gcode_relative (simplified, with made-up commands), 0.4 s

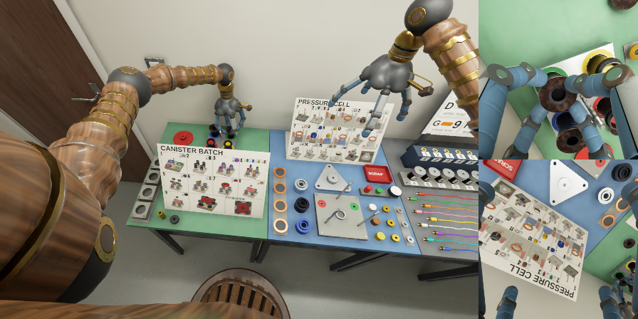R 748 -215 1237, 0 0 -100, 0 100 0, 195, tips 0 -110 179, 109 0 179, 0 109 179, -109 0 179. L 789 290 934, -16 -12 -98, -78 -59 20, 36, tips 0 25 175, 33 0 178, 0 -31 176, -33 1 178. Base. Camera 103 21 1717, 54 18 -82, 31 -95 0

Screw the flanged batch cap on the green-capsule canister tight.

T1 G91 G1 X0.3 Y-0.4 Z-0.3
T2 G91 G1 X-0.8 Y-1.2 Z-3.1 A-0.1 B-0.1 C-1.9 S21.3
